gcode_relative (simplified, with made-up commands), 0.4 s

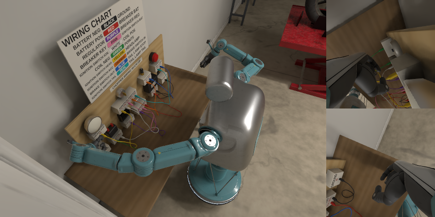R 392 -457 967, 44 80 -41, 9 -49 -87, 10, tips 17 29 107, 18 65 108, 7 43 74. L 592 425 1041, 24 -92 -31, 14 -29 95, 10, tips 17 -29 107, 17 -65 108, 6 -43 73. Base. Camera 15 678 1927, 35 -52 -78, -87 -49 -6

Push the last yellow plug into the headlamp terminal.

T1 G91 G1 X0.0 Y0.0 Z0.0 A0.0 B0.0 C0.0 S10.3
T2 G91 G1 X-10.0 Y3.6 Z-0.2 A0.0 B0.0 C0.0 S10.2
